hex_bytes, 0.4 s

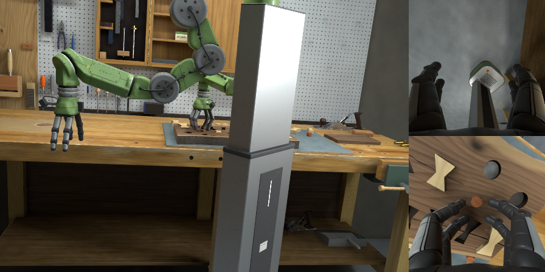R 14 377 1884, 0 100 0, -82 0 -57, 39, tips 18 -27 147, 18 28 147, -18 23 146, -18 -23 146. L -420 333 1258, 0 100 0, 2 0 100, 126, tips 18 74 147, 18 -74 147, -18 -74 147, -18 74 147. Base. Camera 1315, 2 22 98, 100 -8 0

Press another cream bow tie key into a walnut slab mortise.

7D27D66F080480282BC747FE81E7F28007D37F28007E27F480081A7F4800800800800800800000800800800800800800800800800800800800800800800
